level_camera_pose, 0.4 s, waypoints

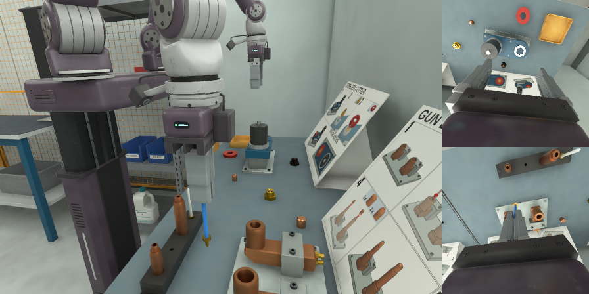R -34 166 305, -1 100 1, 25 -1 97, 5. L 124 68 888, 1 100 0, 25 0 97, 94. Base. Camera 350, -1 32 95, 100 5 0
R492542326499600501525499597005 L531517472501600500525500597094 B500500500

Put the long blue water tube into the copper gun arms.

R506537313500600501525500597000
